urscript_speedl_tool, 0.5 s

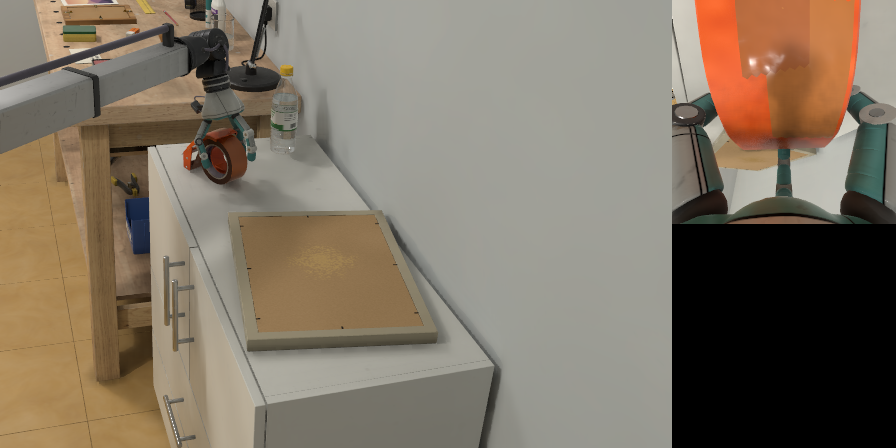R -164 850 1858, 27 94 -21, 92 -19 34, 103, tips 0 -63 147, 51 29 146, -49 28 146. Camera 924, 4 48 88, 100 -8 0

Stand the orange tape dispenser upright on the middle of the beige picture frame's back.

speedl(in_tool([0.000, 0.000, 0.000, 0.00, 0.00, 0.00]), a=5)
rq_move(103)
set_thumb([0.000, 0.012, 0.000])
set_index([-0.011, -0.006, 0.000])
set_middle([0.014, -0.008, 0.000])
